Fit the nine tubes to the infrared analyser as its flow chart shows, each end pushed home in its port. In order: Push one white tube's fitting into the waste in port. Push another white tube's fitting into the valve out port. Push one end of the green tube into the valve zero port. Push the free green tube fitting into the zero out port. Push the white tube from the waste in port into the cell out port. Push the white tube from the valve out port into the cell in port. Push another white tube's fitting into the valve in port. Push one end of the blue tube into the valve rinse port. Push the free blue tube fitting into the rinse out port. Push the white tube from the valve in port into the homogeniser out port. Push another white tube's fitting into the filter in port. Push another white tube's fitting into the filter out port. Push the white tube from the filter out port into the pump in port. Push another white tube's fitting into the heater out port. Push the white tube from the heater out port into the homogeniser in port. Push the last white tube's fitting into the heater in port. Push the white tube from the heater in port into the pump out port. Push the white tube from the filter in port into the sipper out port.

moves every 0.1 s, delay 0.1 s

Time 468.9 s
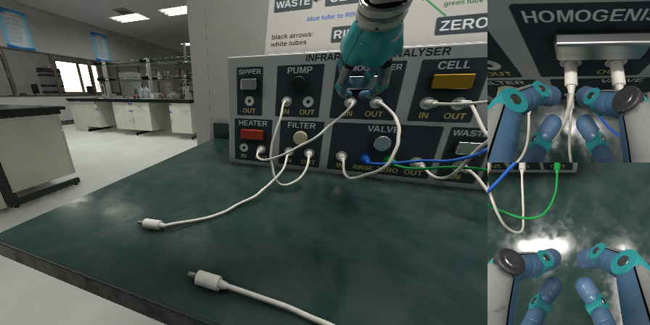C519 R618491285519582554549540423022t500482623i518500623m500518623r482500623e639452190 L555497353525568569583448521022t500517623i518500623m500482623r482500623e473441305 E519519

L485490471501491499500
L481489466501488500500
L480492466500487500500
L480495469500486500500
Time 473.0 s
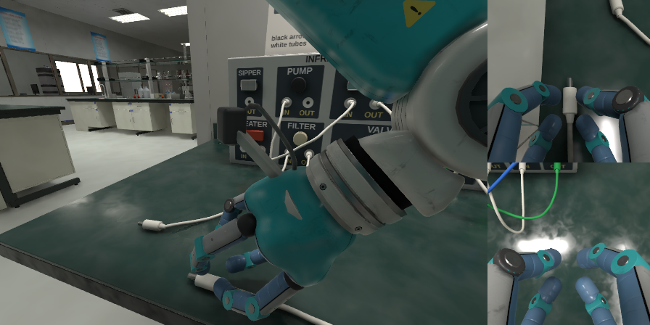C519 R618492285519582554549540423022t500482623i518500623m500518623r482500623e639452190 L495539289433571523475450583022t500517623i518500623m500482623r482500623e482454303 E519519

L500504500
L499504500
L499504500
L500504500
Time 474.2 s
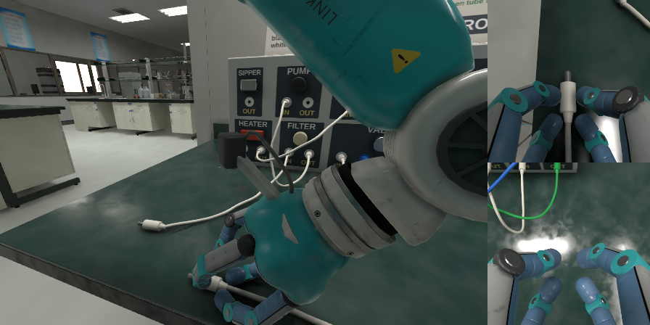C519 R618492285519582554549540423022t500482623i518500623m500518623r482500623e639452190 L495544290433571523475450583021t500517623i518500623m500483623r483500623e483457303 E519519

Lm500498501r498500501
Lt500499500i498500500m500500501r500500501
Lt500495500i495500500m500504501r504500501
Li494500500
Lt500495500i494500500m500506500r506500500
Lt500495500i494500499m500506499r506500499
Lt500495500i494500499m500507499r507500499
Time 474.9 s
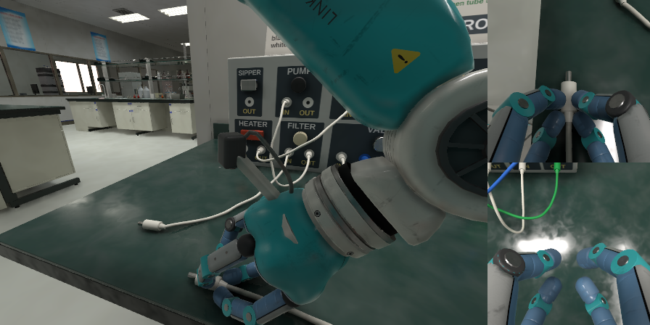C519 R618492285519582554549540423022t500482623i518500623m500518623r482500623e639452190 L495544290433571523475450583010t500511623i511500623m500488624r487500624e483457303 E519519

Lt500495500i494500500m500501499r501500499
Lt500495500i495500500
Lt500495500i494500500
L500499499t500497499i494500499m500506498r506500498
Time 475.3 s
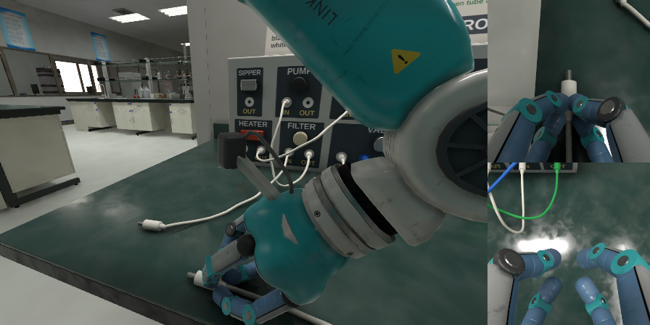C519 R618492285519582554549540423022t500482623i518500623m500518623r482500623e639452190 L495544290433571523475450583006t500507624i507500625m500487624r487500624e483457303 E519519

L500500499t500493496i489500494m500512495r512500495
Lt500492495i488500493m500513495r513500495
hold
hold
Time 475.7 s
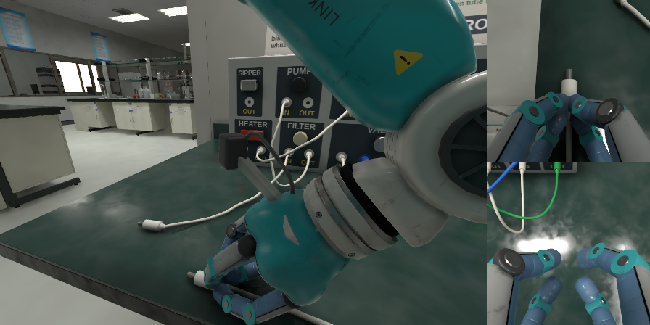C519 R618492285519582554549540423022t500482623i518500623m500518623r482500623e639452190 L495544290433571523475449583003t500506624i507500625m500490624r489500624e483457303 E519519

hold
hold
L499494499
L499488499
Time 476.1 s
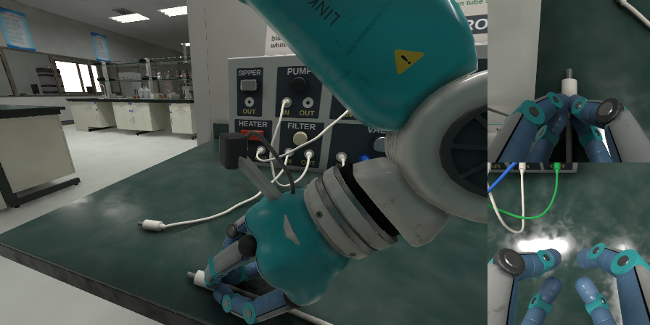C519 R618492285519582554549540423022t500482623i518500623m500518623r482500623e639452190 L495543289433571523475450583003t500506623i506500624m500490624r489500624e483457303 E519519

L498484502
L496483506499501500500i488500493m500512494r512500494
L493484514499502500500t500492495i487500492m500513493r513500493
L492486521t500491495i485500491m500514492r515500492
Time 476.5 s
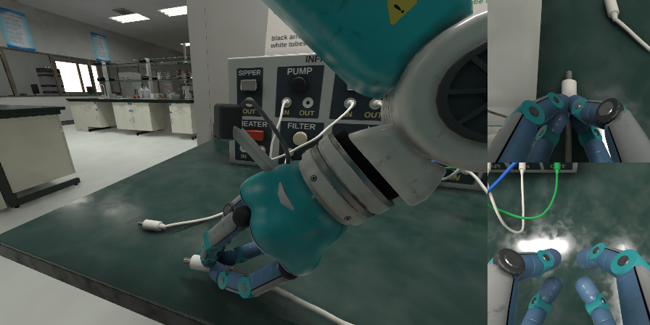C519 R618492285519582554549540423022t500482623i518500623m500518623r482500623e639452190 L494537293434571524477451584002t500506623i506500624m500490624r490500624e479452304 E519519

L492489523500501501500t500490494i484500490m500515491r516500491
L494491523500501501500t500494496i490500494m500510494r510500494
L495491523t500494497
L496491523
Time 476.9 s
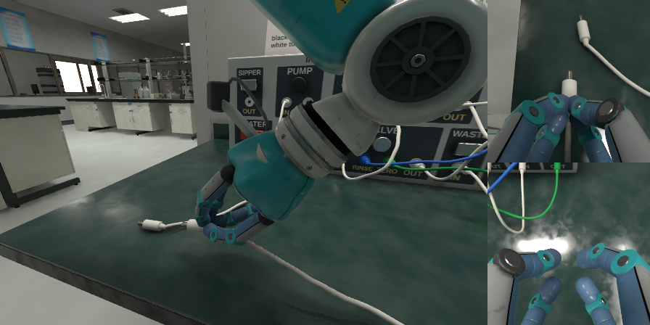C519 R618492285519582554549540423022t500482623i518500623m500518623r482500623e639452190 L491533302434571524478451584002t500506623i506500624m500490624r490500624e475449307 E519519

L496492523t500493496i489500493m500511494r511500494
L497493522t500492496i487500493m500512494r513500494
L498494520t500491495i486500492m500514493r514500493
L498495518t500493497i489500495m500510495r511500495
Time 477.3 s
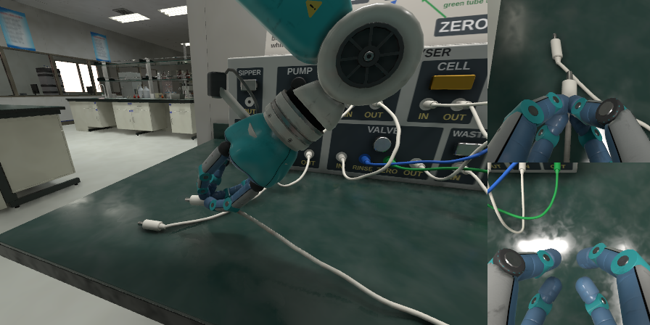C519 R618492285519582554549540423022t500482623i518500623m500518623r482500623e639452190 L490531313434571524478450584002t500506623i506500624m500490624r490500624e469447309 E519519

L498497514
L498498510i489500494
L499498505t500493496m500511494
L499498501
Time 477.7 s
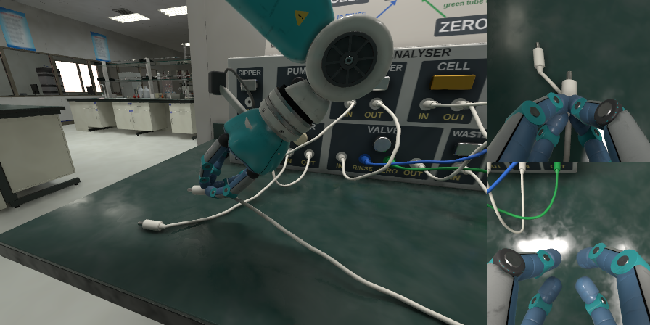C519 R618492285519582554549540423022t500482623i518500623m500518623r482500623e639452190 L489530318433571524478451584002t500506624i506500624m500490624r490500624e468448310 E519519

hold
hold
L500497503501504500500
L500495507501508500500
L499494510500511500500
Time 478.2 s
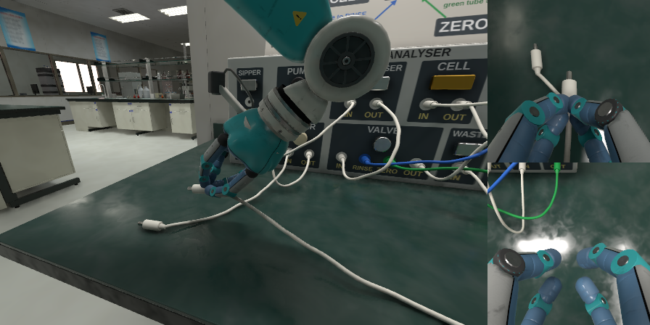C519 R618492285519582554549540423022t500482623i518500623m500518623r482500623e639452190 L489530319434570526480450584002t500506624i506500624m500490624r490500624e467447310 E519519

L499493513501514501500
L499493515501516501500
L498493515501517500500
L497494515501516500500
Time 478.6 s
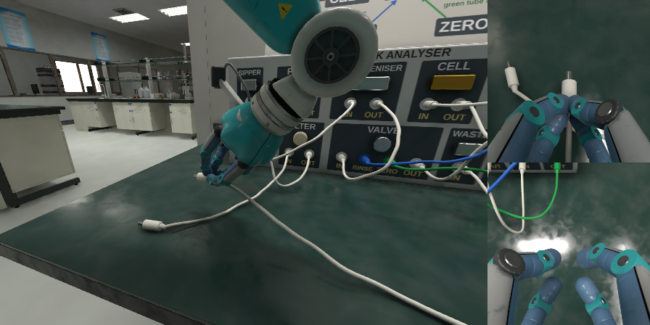C519 R618492285519582554549540423022t500482623i518500623m500518623r482500623e639452190 L489528325440570540498449586002t500506624i506500624m500490624r490500624e465444310 E519519

L498494515501516501500
L499494515501516501500
L499495515501516501500
L498497516501516501500
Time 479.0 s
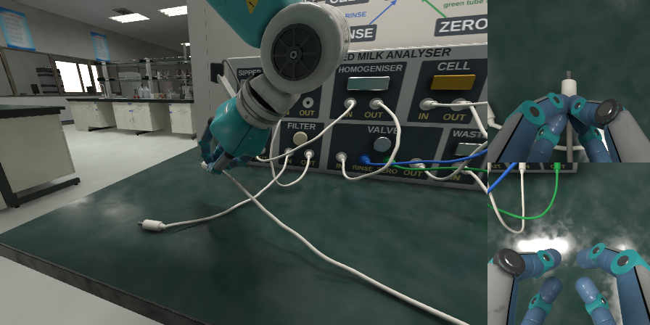C519 R618492285519582554549540423022t500482623i518500623m500518623r482500623e639452190 L489526333453568556522448583002t500506624i506500624m500490624r490500624e460440311 E519519

L498498516501516500500
L498498515501516500500
L498498515502516500500
L499498515502516500500
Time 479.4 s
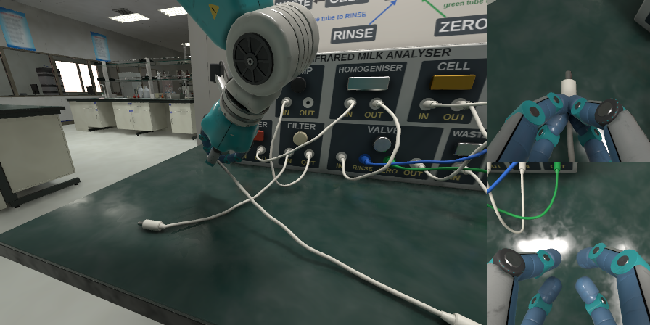C519 R618492285519582554549540423022t500482623i518500623m500518623r482500623e639452190 L488526339465567565539447575002t500506624i506500624m500490624r490500624e455439311 E519519

L500499515502516500500
L500500515503516500500e489496501
L500501514503516501500
L502500514503516501500
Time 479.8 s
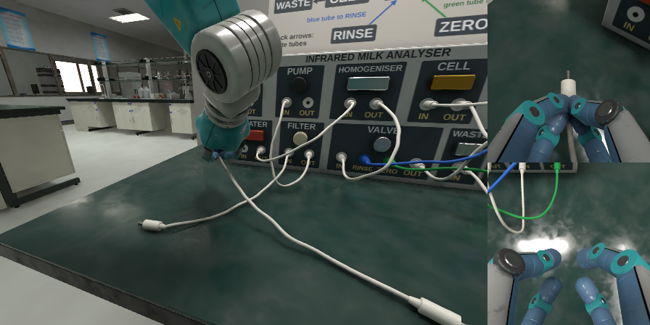C519 R618492285519582554549540423022t500482623i518500623m500518623r482500623e639452190 L489526347482565574557445562002t500506624i506500624m500490624r490500624e450437312 E519519

L503502515502516500500
L503502516502516500500e479507506
L502502517502516500500e475512508
L504503520502516500500
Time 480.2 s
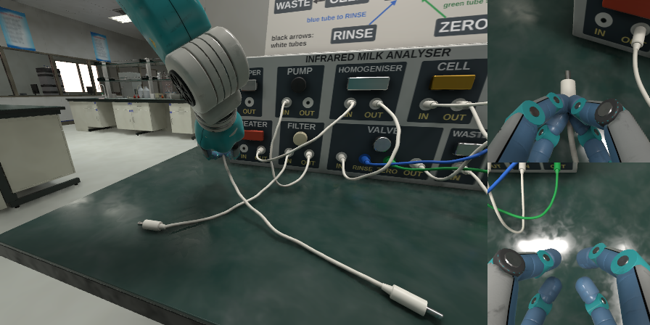C519 R618492285519582554549540423022t500482623i518500623m500518623r482500623e639452190 L490527354500562578570444544002t500506624i506500624m500490624r490500624e443438314 E519519

L506504522503515500500t500492496i488500493m500512494r512500494e479515508
L507507523503513499500t500491495i486500492m500513493r513500493
L508509525503512499500i485500491m500514492r514500492e483524508
L509507524503509499500t500490494i484500490m500516491r515500491e486524507
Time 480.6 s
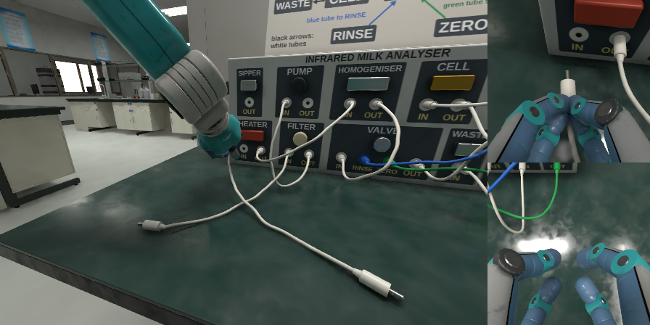C519 R618492285519582554549540423022t500482623i518500623m500518623r482500623e639452190 L494531365520559578578442523002t500506624i506500624m500491624r491500624e433448318 E519519

L507503522502506499500t500489493i483500489m500517490r517500490
L505500516t500488493i482500488m500518489r518500489
L504500510t500487492i480500487m500519488r519500488
L502499505i479500486m500520487r520500487
